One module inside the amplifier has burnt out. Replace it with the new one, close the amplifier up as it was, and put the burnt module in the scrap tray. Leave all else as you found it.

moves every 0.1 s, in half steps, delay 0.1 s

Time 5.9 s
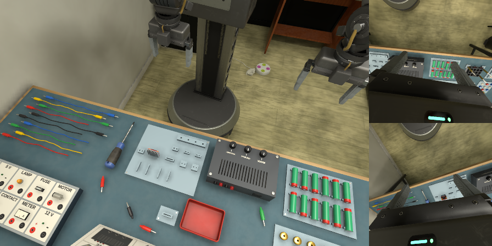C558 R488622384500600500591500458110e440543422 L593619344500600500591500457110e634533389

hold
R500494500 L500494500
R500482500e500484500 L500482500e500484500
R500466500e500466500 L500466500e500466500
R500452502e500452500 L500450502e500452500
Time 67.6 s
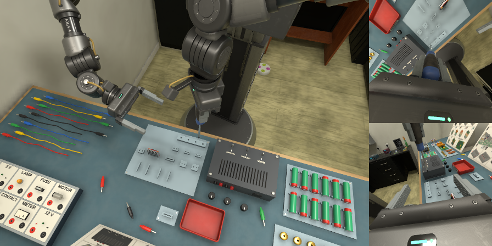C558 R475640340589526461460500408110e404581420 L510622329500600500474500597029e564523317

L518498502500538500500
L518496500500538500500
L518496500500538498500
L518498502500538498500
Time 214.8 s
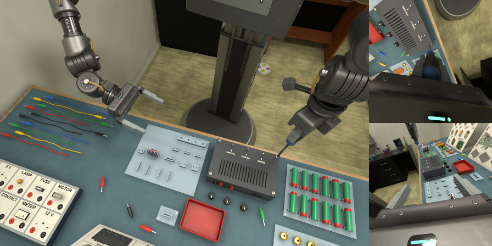C558 R475640340589526461460500408110e404580420 L573627315500600500583500555029e629535307

L500506502
L502508502
L502508498
L500506500
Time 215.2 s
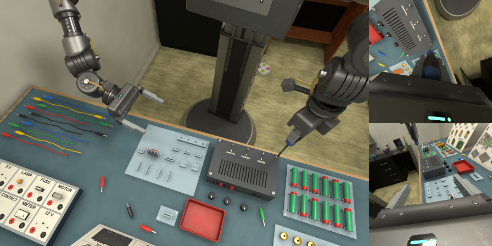C558 R475640340589526461460500408110e404580420 L573628315500600500583500555029e629535307

L498504500500498500500
L498502502500480500500
L500502500500458500500
L500502500500428502500e502498502
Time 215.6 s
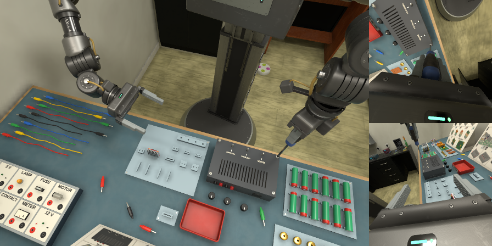C558 R475640340589526461460500408110e404580420 L573629315501600500579500562029e628535307

L502502500500406502500e504496502
L500502500500394502500e502498500
L500502500500392500500e500502500
L500502500500390500500e500502500
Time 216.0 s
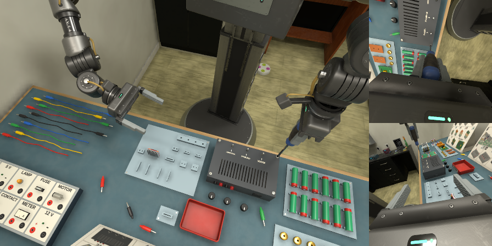C558 R475640340589526461460500408110e404580419 L574629315500600500536500593029e628535307

L500502502500390500500e502502500
L500502502500388502500e502502500
L500502500500390502500e502502500
L500502500502390502500e502502500
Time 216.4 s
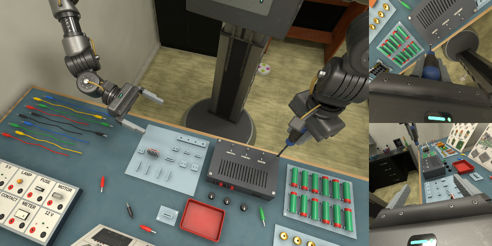C558 R475640340589526461460500408110e404580420 L573629315500600499455501589029e628535307

L500502500502392500500e502502500
L500502500500392500500e502502500
L500502500500392500500e502502500
L500502502500390502500
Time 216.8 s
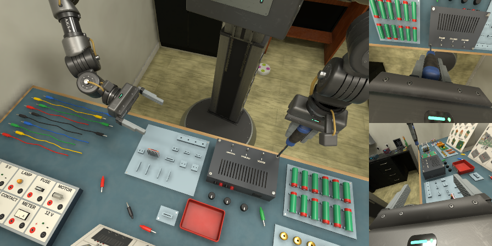C558 R475640340589526461460500408110e404580420 L574629315500600500410500544029e628535307

L500502500500390502500
L500502500500390502500e500500500
L498504500502392500500e498498500
L498504500500392500500e498498500
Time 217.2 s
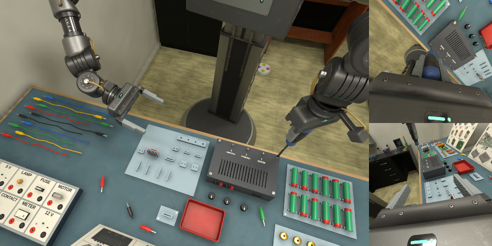C558 R475640340589526461460500408110e404580420 L574629315500600500407500463029e629535307

L498504500500392500500e500502500
L498504500500392502500e502502500
L500504500500392502500e502502498
L500504500500390502500e504502498
